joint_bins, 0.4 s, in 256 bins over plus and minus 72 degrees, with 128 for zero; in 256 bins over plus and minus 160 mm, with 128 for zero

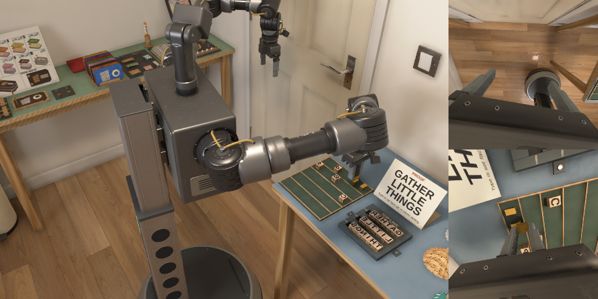R joints 99 13 -115 79 -69 12 56, 590 -147 63, 1 0 -100, -98 -19 0, 23. L joints 124 48 -121 93 -84 22 130, 524 427 224, 0 0 -100, 0 -100 0, 110. Torso joints 676. Base. Camera -189 -1001 1070, 25 73 -63, 93 -36 -4

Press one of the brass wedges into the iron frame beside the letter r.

131 152 124 144 129 123 119 0 128 128 128 128 128 128 128 255 128 128 128 128
